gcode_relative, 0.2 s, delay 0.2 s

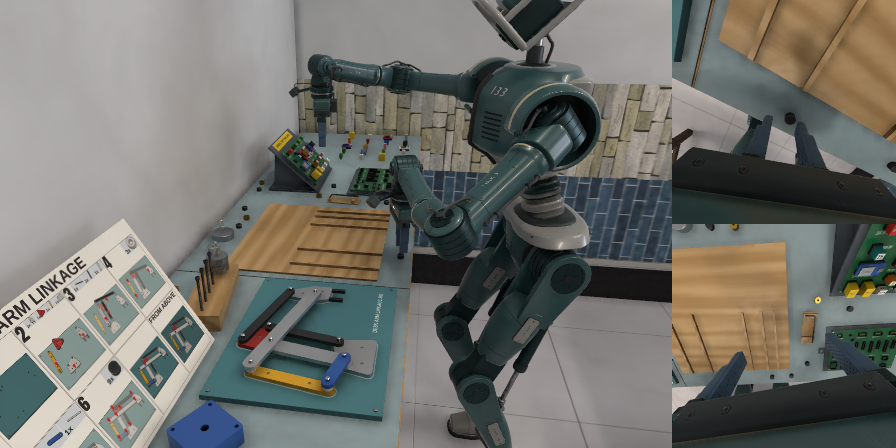R 537 -266 240, 0 0 -100, 0 -100 0, 110. L 330 71 44, 0 1 -100, 11 -99 -1, 32. Base. Camera 496 1253 652, 0 -91 -42, -100 0 -1

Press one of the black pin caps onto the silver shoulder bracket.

T2 G91 G1 X-0.2 Y-0.5 Z-0.6
